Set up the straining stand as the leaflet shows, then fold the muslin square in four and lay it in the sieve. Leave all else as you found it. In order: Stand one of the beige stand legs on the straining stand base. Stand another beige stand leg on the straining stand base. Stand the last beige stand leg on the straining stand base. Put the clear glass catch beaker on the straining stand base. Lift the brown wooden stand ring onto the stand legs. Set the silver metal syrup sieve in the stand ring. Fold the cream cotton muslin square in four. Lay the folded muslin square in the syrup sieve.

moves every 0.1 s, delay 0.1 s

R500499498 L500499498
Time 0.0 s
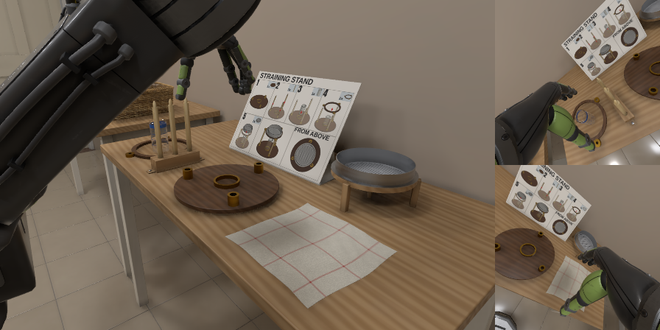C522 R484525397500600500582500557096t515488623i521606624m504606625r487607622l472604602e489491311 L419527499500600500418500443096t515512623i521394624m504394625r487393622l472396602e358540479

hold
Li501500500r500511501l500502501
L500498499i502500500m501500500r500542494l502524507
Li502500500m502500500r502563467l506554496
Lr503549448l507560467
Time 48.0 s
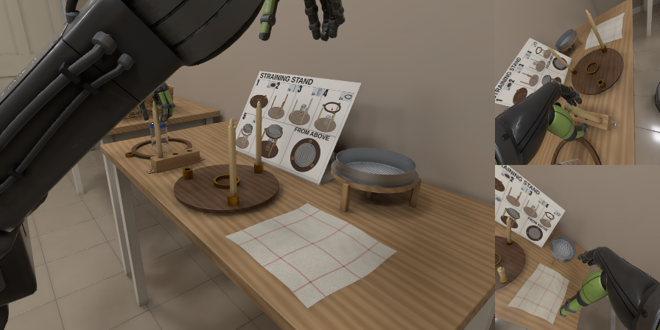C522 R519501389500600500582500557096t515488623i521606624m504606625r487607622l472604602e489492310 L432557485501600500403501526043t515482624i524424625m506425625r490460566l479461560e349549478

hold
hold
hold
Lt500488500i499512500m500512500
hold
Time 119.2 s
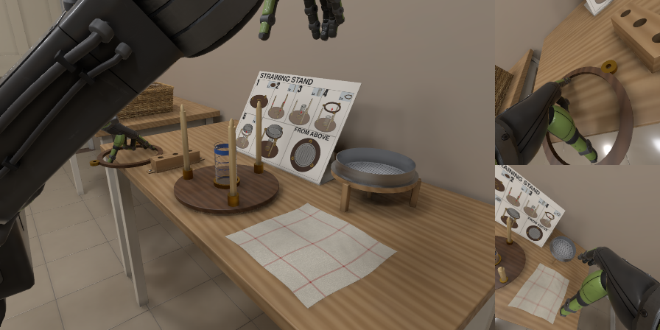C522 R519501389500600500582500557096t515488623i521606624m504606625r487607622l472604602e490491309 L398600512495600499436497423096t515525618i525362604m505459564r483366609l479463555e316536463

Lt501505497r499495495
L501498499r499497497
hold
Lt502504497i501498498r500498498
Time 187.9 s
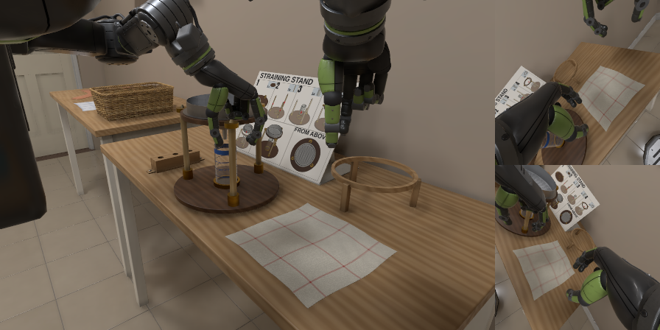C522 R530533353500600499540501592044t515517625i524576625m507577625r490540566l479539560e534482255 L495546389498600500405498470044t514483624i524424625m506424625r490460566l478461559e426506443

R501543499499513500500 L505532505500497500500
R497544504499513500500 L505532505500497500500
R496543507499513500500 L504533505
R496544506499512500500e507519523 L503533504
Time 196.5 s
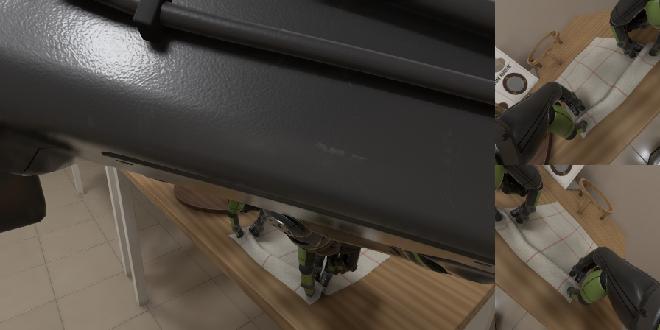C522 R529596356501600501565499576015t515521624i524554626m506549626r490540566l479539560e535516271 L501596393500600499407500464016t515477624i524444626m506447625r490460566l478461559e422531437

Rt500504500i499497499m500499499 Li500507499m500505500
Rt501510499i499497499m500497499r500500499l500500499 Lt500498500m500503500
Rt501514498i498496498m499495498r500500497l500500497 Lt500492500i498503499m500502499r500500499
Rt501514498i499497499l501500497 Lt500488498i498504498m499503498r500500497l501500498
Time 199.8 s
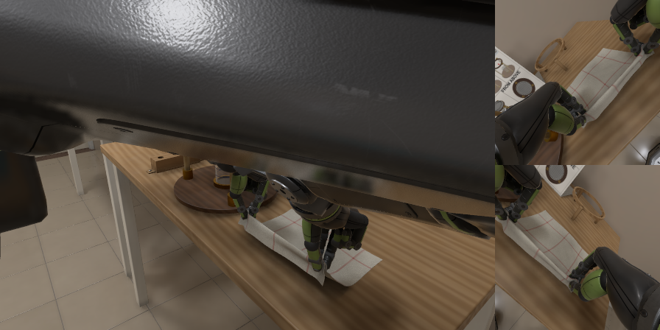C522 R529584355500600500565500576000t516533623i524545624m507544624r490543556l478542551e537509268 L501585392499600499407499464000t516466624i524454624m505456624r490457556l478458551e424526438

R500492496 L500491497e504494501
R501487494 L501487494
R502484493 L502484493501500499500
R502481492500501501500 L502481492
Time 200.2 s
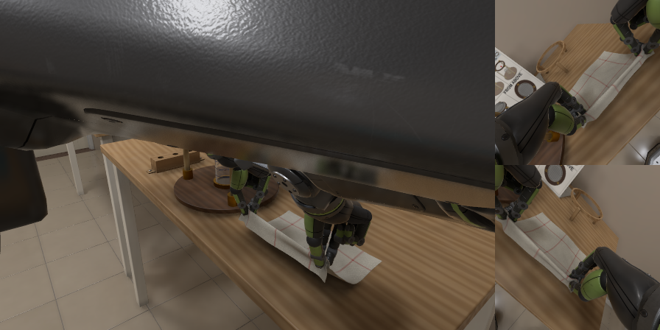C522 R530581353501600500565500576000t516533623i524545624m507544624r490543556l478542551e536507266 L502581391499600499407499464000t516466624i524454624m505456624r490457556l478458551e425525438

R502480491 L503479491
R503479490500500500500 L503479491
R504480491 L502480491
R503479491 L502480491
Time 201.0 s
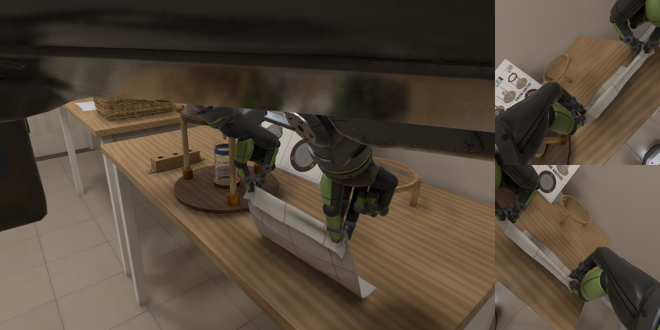C522 R532565346500600500566500575000t516533623i524545624m507544624r490543556l478542551e534497254 L504565384500600500407500464000t516466624i524454624m505456624r490457556l478458551e434518436

R499478493 L498478493
R497478493 L497478493
R496479493 L497479494
R495481495 L497480495
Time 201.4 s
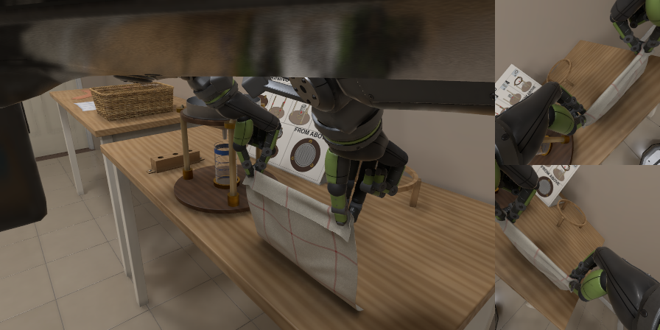C522 R532554342500600500566500575000t516533623i524545624m507544624r490543556l478542551e533494249 L504555380500600500407500464000t516466624i524454624m505456624r490457556l478458551e437515435

R496484496 L496483497
R498488497 L497488498
R498491498 L497492499
hold
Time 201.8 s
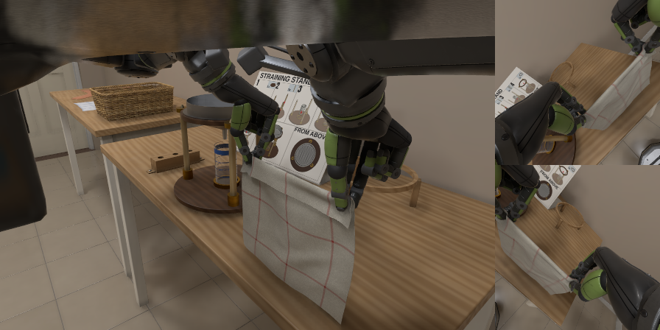C522 R531549340500600500566500575000t516533623i524545624m507544624r490543556l478542551e531491247 L503549379500600500407500464000t516466624i524454624m505456624r490457556l478458551e439512435

hold
L499499500
hold
hold
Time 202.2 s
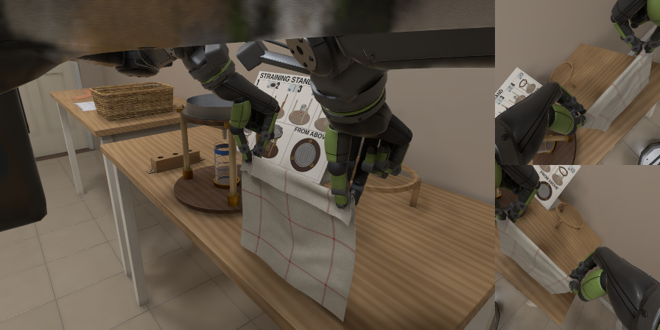C522 R531548340500600500566500575000t516533623i524545624m507544624r490543556l478542551e531491246 L503548378500600500407500464000t516466624i524454624m505456624r490457556l478458551e440511435

hold
hold
hold
L498499501
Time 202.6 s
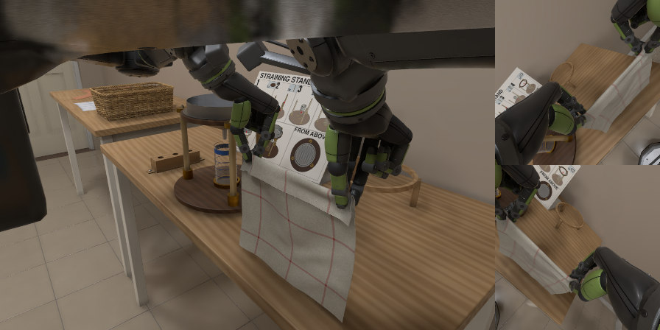C522 R531548340500600500566500575000t516533623i524545624m507544624r490543556l478542551e531491246 L503548378500600500407500464000t516466624i524454624m505456624r490457556l478458551e440511435

hold
R498499501 L498499501500500499500
hold
hold
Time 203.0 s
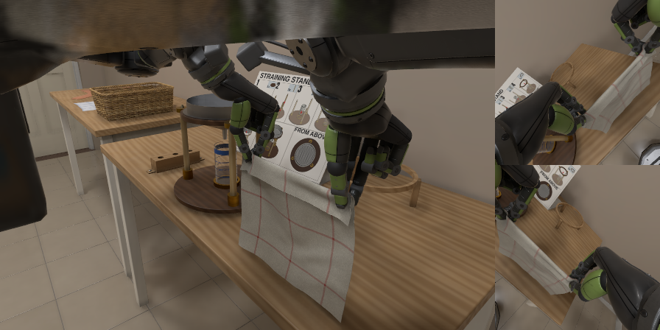C522 R531548340500600500566500575000t516533623i524545624m507544624r490543556l478542551e531491247 L503548379500600500407500464000t516466624i524454624m505456624r490457556l478458551e440511435

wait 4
L499499501
R501500501 L501500502
R503502503e501497505 L503502503
R505504505 L505505505e499499501
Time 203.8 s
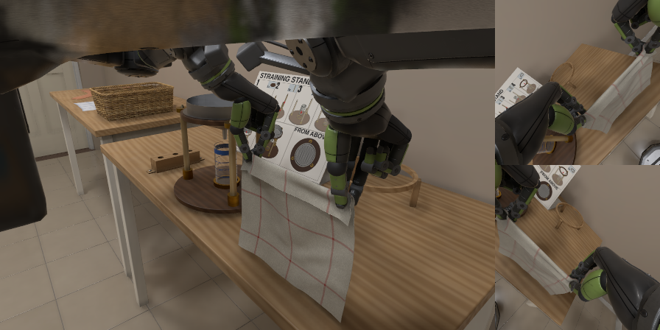C522 R531548340500600500566500575000t516533623i524545624m507544624r490543556l478542551e531491247 L503548379500600500407500464000t516466624i524454624m505456624r490457556l478458551e439511435

R507505507 L507507507
R509508508 L510507509501500500500
R510510508 L511509509
R511510508 L511510508500500500500
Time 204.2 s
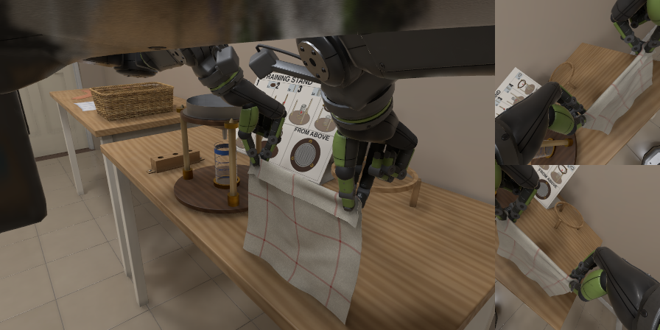C522 R535551343500600500566500575000t516533623i524545624m507544624r490543556l478542551e533491250 L507551382500600500407500464000t516466624i524454624m505456624r490457556l478458551e439512435

R511510508 L509511507
R509511508 L508511507
R508512508 L508511507
R508512508 L508512507
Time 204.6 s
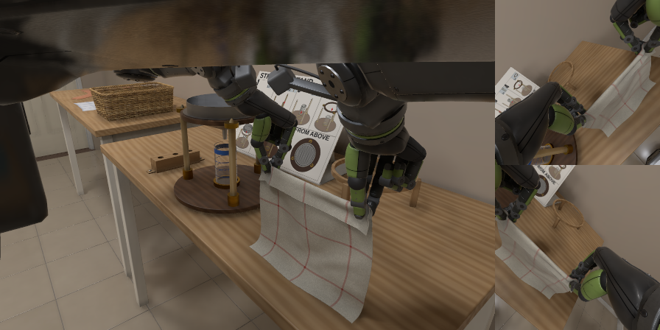C522 R540556347500600500566501575000t516533623i524545624m507544624r490543556l478542551e534493253 L512556385500600500407500464000t516466624i524454624m505456624r490457556l478458551e439514435

R509512508 L508512508
R509511507 L509512508
R508511506 L509512507
R508512507 L508512507
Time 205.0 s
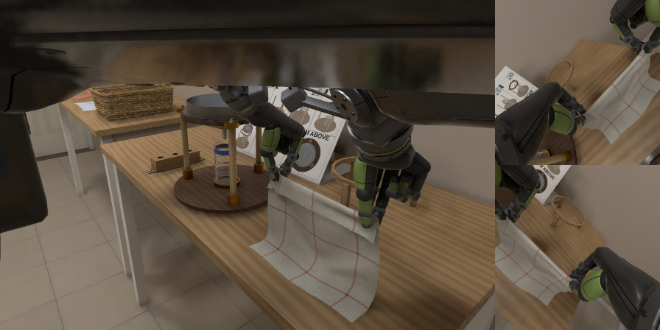C522 R544562350500600500566501575000t516533623i524545624m507544624r490543556l478542551e535495257 L516562388500600500407500464000t516466624i524454624m505456624r490457556l478458551e439516434

R509512507 L508512507
R508511506 L508512508
R508511506 L508512508e501502498
R509512507 L508512508
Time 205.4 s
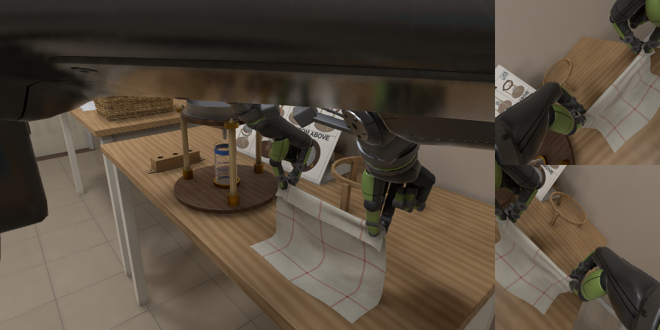C522 R549568353500600500566500575000t516533623i524545624m507544624r490543556l478542551e536498260 L521568391500600500407500464000t516466624i524454624m505456624r490457556l478458551e439519433

R510512507 L509511508
R509512507 L508512507
R509512507 L508512507
R509512507 L508512507
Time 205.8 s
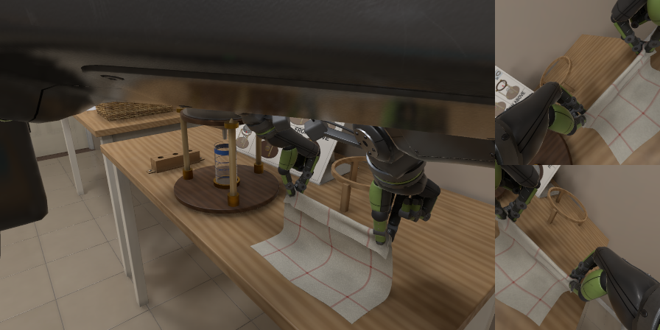C522 R553573356500600500566501575000t516533623i524545624m507544624r490543556l478542551e537500264 L525573394500600500407500464000t516466624i524454624m505456624r490457556l478458551e440520432

R508511506 L508511507
R507510506 L507510506
R506508505 L505508505
R504506503e501500508 L503505504
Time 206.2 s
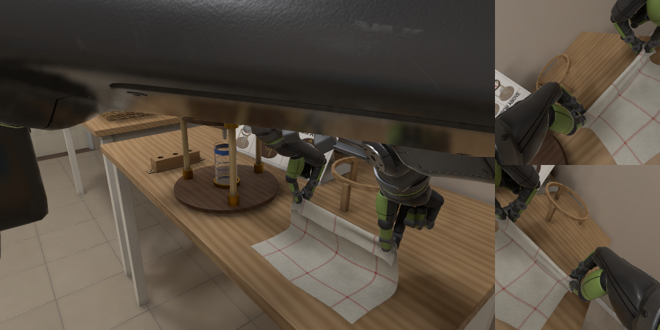C522 R557579359500600500566500575000t516533623i524545624m507544624r490543556l478542551e537503268 L529579397500600500407500464000t516466624i524454624m505456624r490457556l478458551e441523430

R502503502 L502503503
R501500501 L501501501
hold
hold
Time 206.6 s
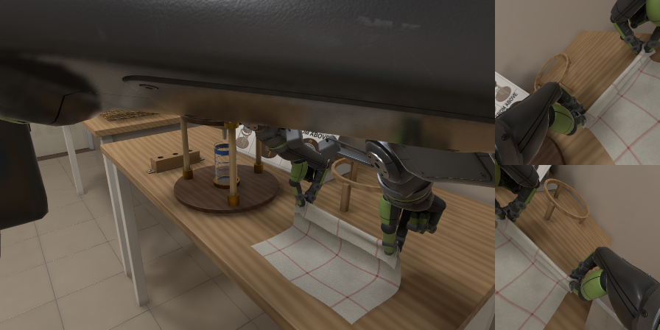C522 R559581360500600500566500575000t516533623i524545624m507544624r490543556l478542551e538503270 L530581398500600500407500464000t516466624i524454624m505456624r490457556l478458551e441523429

hold
R499499500
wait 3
R498499499499500501500 L497499499500500501500
R496499498498500501500 L496500498499500502500
R495499496497500502500 L495500496498500503500
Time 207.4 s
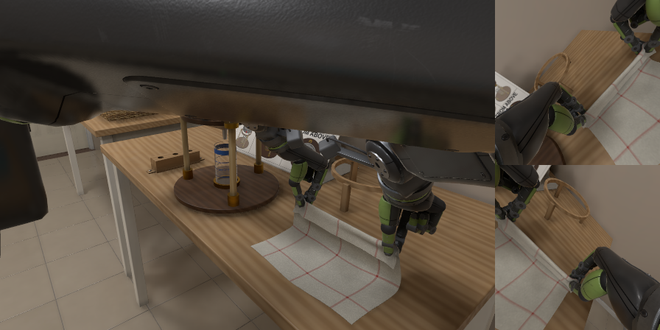C522 R558581360499600499566502575000t516533623i524545624m507544624r490543556l478542551e538503270 L530581398499600500407499464000t516466624i524454624m505456624r490457556l478458551e441523429

R493500495497500503500 L493501495498500504500
R493500494496499503500 L492501494498500504500
R492500494495499503500 L492501493498500505500
R491501494495500504500 L492501493498501505500
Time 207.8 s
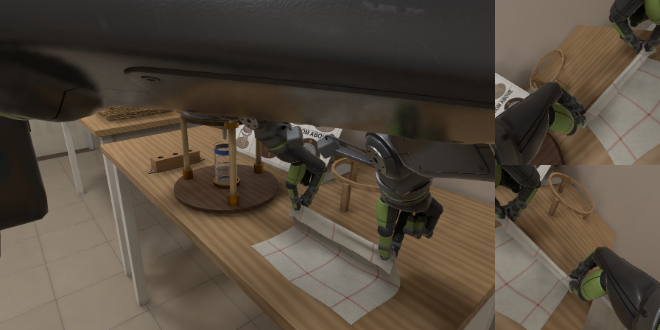C522 R556582357495600494565508575000t516533623i524545624m507544624r490543556l478542551e538502270 L527582395493600497407493464000t516466624i524454624m505456624r490457556l478458551e442523429

R491503494496500504500 L492502494498501505500
R492503494497500503500 L491503494498500505500
R492504495497500502500 L491503494498500504500e503499500
R492505495497500502500 L491504494499500503500
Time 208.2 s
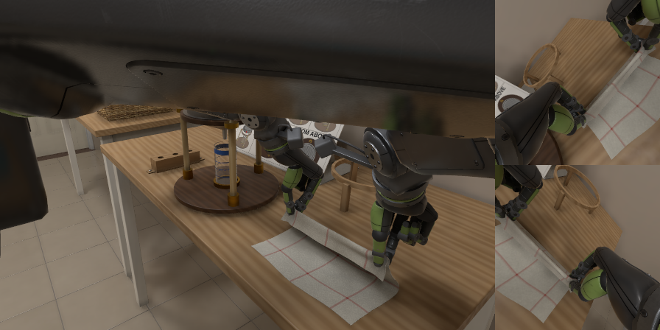C522 R553583354490599488565516575000t516533623i524545624m507544624r490543556l478542551e538502270 L524583392486599494408484465000t516466624i524454624m505456624r490457556l478458551e443523428

R491505495 L491504495499500502500
R492504495498500501500 L491505495499500502500
R491506495498500502500 L491506496499500503500
R492506496498500502500e500499503 L492506496
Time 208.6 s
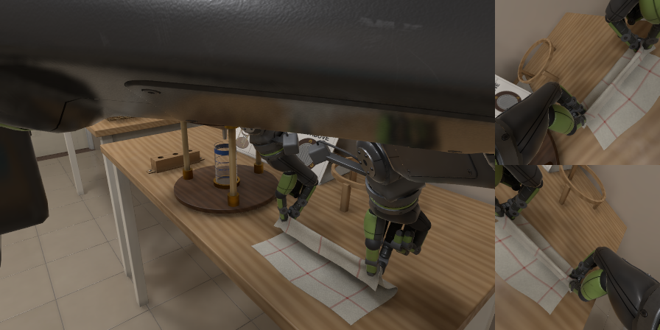C522 R549586352487598485564520574000t516533623i524545624m507544624r490543556l478542551e538503270 L520586390482598493408481465000t516466624i524454624m505456624r490457556l478458551e443524428

R494506496 L493506496499500502500
R496506497501500499500 L493506496500500500500
R496507497503500497500 L494508497501500497500
R498506499504500496500 L497507499502500495500
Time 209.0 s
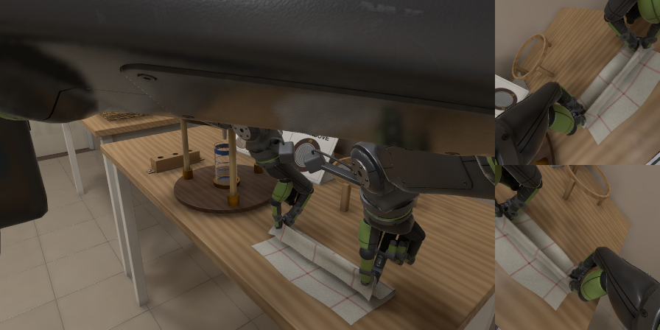C522 R547589351487598485564520574000t516533623i524545624m507544624r490543556l478542551e538504270 L518589388481598492409479465000t516466624i524454624m505456624r490457556l478458551e442525428

R499505501505500495500 L499507501503500494500
R500506501506500495500 L500507502503500493500
R501505501506500495500 L500506502502500492500
R501504500505500496500 L499505501502500493500
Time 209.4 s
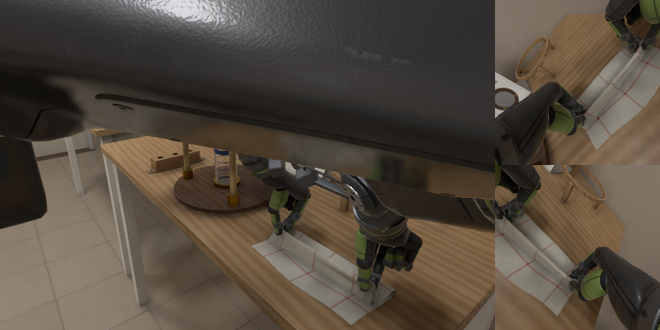C522 R548592351494600493565510575000t516533623i524545624m507544624r490543556l478542551e537507267 L518592389490599496407489464000t516466624i524454624m505456624r490457556l478458551e440528428

R500503500504500497500 L499504501502500495500
R500502500503500497500 L500502501502500496500
R500502500502500498500 L499501501501500497500
hold
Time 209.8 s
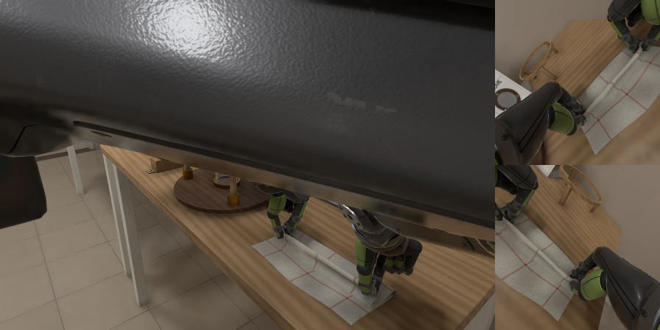C522 R548594352498600498566503575000t516533623i524545624m507544624r490543556l478542551e536510265 L519594389497600499407497464000t516466624i524454624m505456624r490457556l478458551e437531428

L499500500
hold
L499499500
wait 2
R499500500500500499500
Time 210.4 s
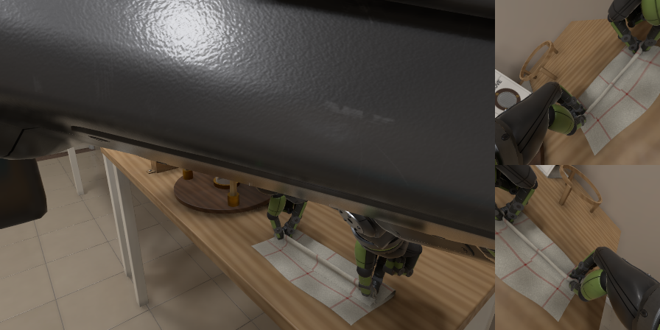C522 R548594352498600498566502575000t516533623i524545624m507544624r490543556l478542551e536511265 L519595389498600499407498464000t516466624i524454624m505456624r490457556l478458551e437531428

R499502500501500499500 L498501500501500499500
R498503500501500499500 L498503500
R499503499501500499500 L498503500500500499500
R499502500 L499502501500500499500
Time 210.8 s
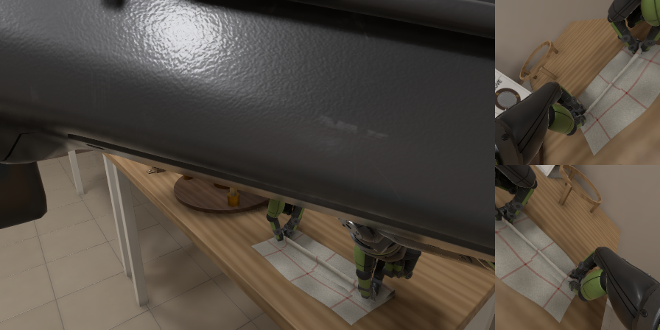C522 R548595352500600499566501575000t516533623i524545624m507544624r490543556l478542551e535512265 L519595389499600500407499464000t516466624i524454624m505456624r490457556l478458551e437532428

R499501500 L499501501500500499500
L498501500
hold
hold
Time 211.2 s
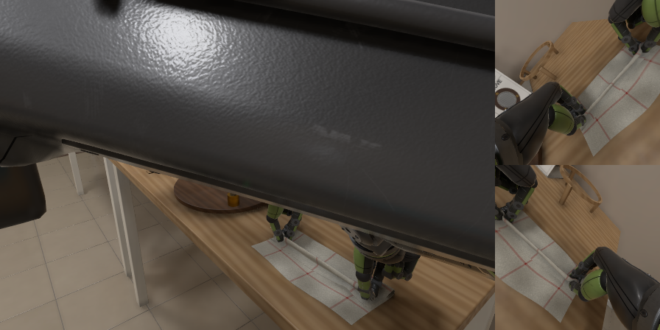C522 R548596352500600500566500575000t516533623i524545624m507544624r490543556l478542551e535512264 L519596389500600500407500464000t516466624i524454624m505456624r490457556l478458551e436532428

L499501501
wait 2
R498500499t501514496 L498501500i497507497
R494500497t500510497i499500499m499501498r500499502l500499501 L494501497t500489496i498501499m501499498r500501502l501501501
R490500494t500501500i501510502m500511501r500499503l501498506 L489501494t499498499i501488502m501487501r500501503l501502505
R489500493t499495501i501516502m500518501r500498508l501498505 L488501493t499505501i500486501m501481502r500502508
R491500493t499492501i500518501m500518501r500499505l500499503 L490501494t499507501i501482501m501482502r500501505
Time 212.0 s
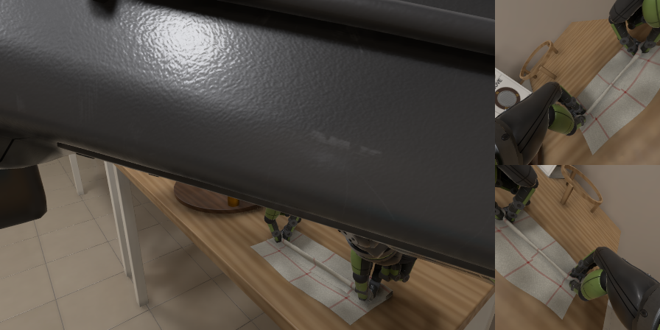C522 R547596350500600500566500575000t516536623i524549624m507548624r490542558l478540553e535513263 L517596388500600500407500464000t515465623i523452625m506451624r490458558l479459553e435533428

R494500496t499494501i499516500m499511501l500500502 L493502496t500507501i500483499l500500502
Ri499513500r500500502 Lt500503500i500486498m500496500r500500502
Rt500498501l500500502 Li500490498m500498500l500500502
Rr500500502l500500502 Li500496499r500500502
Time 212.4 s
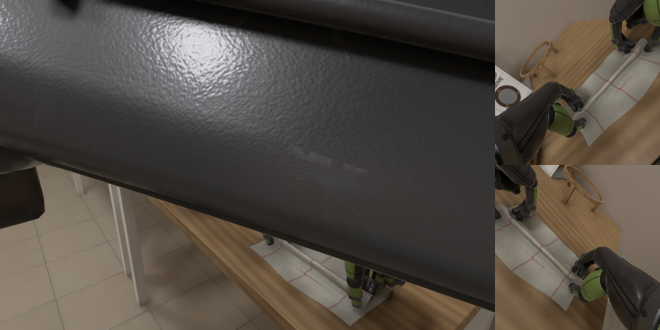C522 R544596349500600500566500575022t515529624i523568625m506565625r490541563l478539557e534513261 L515596387500600500407500464021t515470624i523433625m506435625r490459563l479460557e434533428

Ri500499500r500500502 Lt501499500i500497501m500499500r500500502l500501502
Rt500501500i500503500r500499501 L498501499t501495499i500499501m500501500r500500501l500501501
R496501498t500498500m500503500l501500501 L496501498t501500500i500499501m500498500
R493501496t500492500i500505500m500508500 L494501496t500508501i500498501m500492501
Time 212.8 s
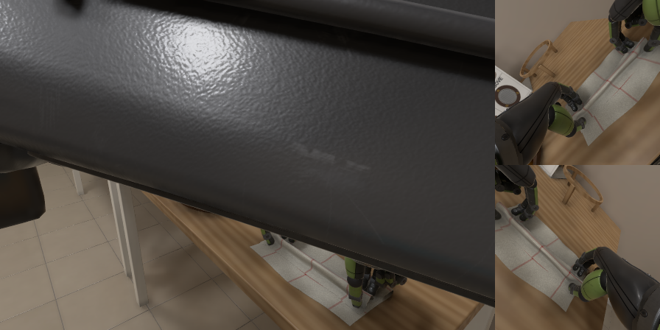C522 R544596349500600500566500575024t515529624i523572625m506565625r490540566l478539559e534513261 L515596386500600500407500464022t515468623i523427624m506435624r490460566l479461559e434533428

R492501495t500487500i501504500m500511500 L493500495t500515501i500496501m500488501
R493500496t500487500m501510500 L493501495t500515501m500489501
Rt501489500i500502500m501508500 L495501497t500512500i500498500m500492500
R498500499t500492500i500501500m501506500 Lt500509500i500499500m500495500
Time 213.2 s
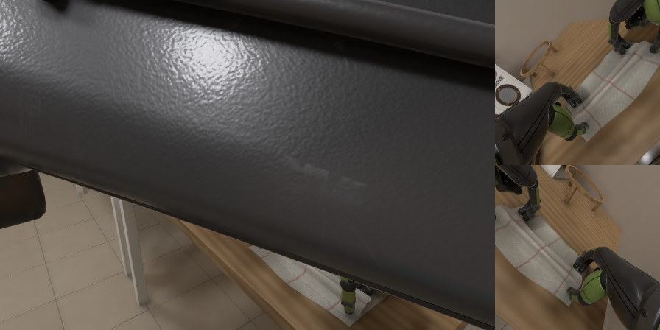C522 R542596347500600500566500575043t515519624i524577625m506576625r490540566l479539560e534513260 L513596385500600500407500464043t515481624i523423626m506424625r490460566l479461559e434534428

Rt500494500 Lm500496500
Rm500502501 Lm500498500
Rt499501500 Lt499503500
Rt499509500i500497500m499497500r500500499l500500499 Lt499495500i500502500m500501500
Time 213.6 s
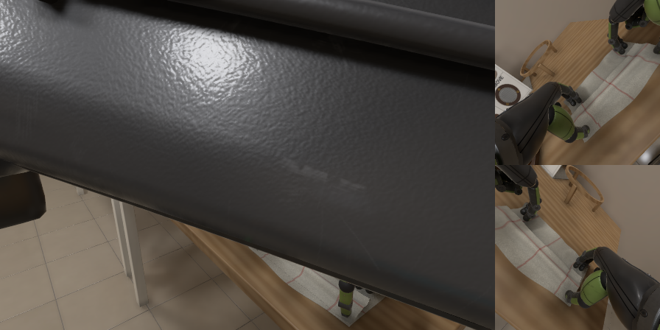C522 R542596347500600500566500575050t516513624i524578625m507580625r490540566l479539560e534514260 L513596385500600500407500464050t516486624i523422625m506420625r490460566l479461559e434534428

Rt500516499i499494500m499494499r500500497l500500497 Lt500488499i500505499m500505499r500500498l500500498
Rt501517497i499492499m499492498 Lt500482498i500508499m500508499r500500497
Rt501510498m500494499r500500497l501500497 L498501500i500507499m500507499r500500497l501499497
Rt500503500r500500497 Lt500494499r500500497
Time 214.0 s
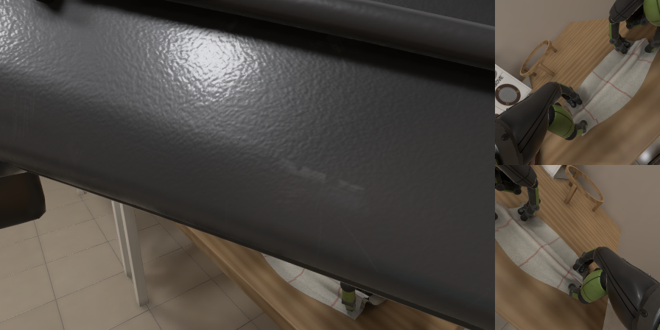C522 R542596347500600500566500575027t516530622i523571625m506573624r491540563l479539557e534514260 L513596385500600500407500464031t515473623i524428625m506426624r490460563l478461557e434534428

Rt499497502m500499501l500500498 Li500503500m500502500r500500497l501499498
Ri501500501r499500497l500500498 Lt500503501m500501501r500500497l500500498
Rt499497501r499501499l500501499 Lt500503501i500501501l500500498
Ri500499501r499502500l500501500 Lt500503501r500499499
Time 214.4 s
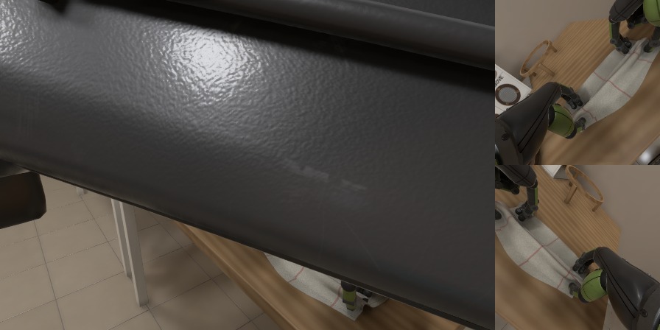C522 R542596347500600500566500575026t516529623i523570625m506571624r490540560l479540554e534514260 L512596385500600500407500464026t515471623i524431625m506429624r490460560l479460554e433534428

Ri500499500r500501502l500500501 Lr500499501l500500501
Rt500498501l500499502 Lt500502501l500500502
Rr500500502 Lr500500502l500501502
Rr500500502l500500502 Lr500500502l500501502
R500500500t500497500i500501500 L499501500t500503500i500499500
R502500502t500490501i500507501m501506501r500500502l501500502 L501501502t500509501i500493501m500494501r500500502l500500502
